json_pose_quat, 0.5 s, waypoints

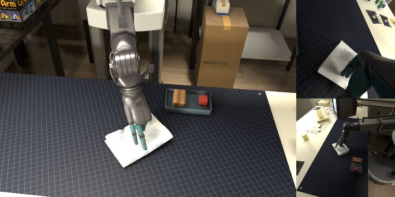R 654 181 42, -29 -23 -93, 73 58 -37, 50, tips 8 -9 122, 21 52 120, 4 58 123, -17 143 91, -36 116 86. Camera 1291 281 725, -74 -8 -67, -11 99 0
{"arm": {"position": [0.654, 0.181, 0.042], "rotation": [0.083, -0.429, -0.884, 0.168], "gripper": 0.050, "thumb": [0.008, -0.009, 0.122], "index": [0.021, 0.052, 0.120], "middle": [0.004, 0.058, 0.123], "ring": [-0.017, 0.143, 0.091], "little": [-0.036, 0.116, 0.086]}}

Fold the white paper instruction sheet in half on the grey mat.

{"arm": {"position": [0.621, 0.225, 0.026], "rotation": [0.086, -0.428, -0.883, 0.170], "thumb": [0.009, -0.009, 0.122], "index": [0.021, 0.053, 0.120], "ring": [-0.017, 0.142, 0.091], "little": [-0.035, 0.116, 0.087]}}
